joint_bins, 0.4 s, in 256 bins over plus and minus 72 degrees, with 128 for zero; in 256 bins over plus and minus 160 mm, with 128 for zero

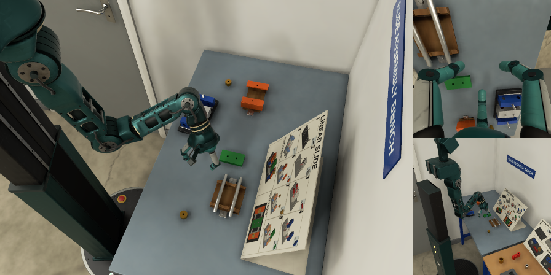R joints -15 3 108 -35 -96 -123, 407 27 88, -7 0 -100, -62 79 5, 75, tips 0 -46 153, 40 23 153, -40 23 153. Torso joints 844. Base. Camera 484 -565 1128, -5 54 -84, 100 0 -6

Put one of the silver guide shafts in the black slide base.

140 136 115 122 124 144 131 128 128 128 128 128 128 128 128 128 128 128 128 128
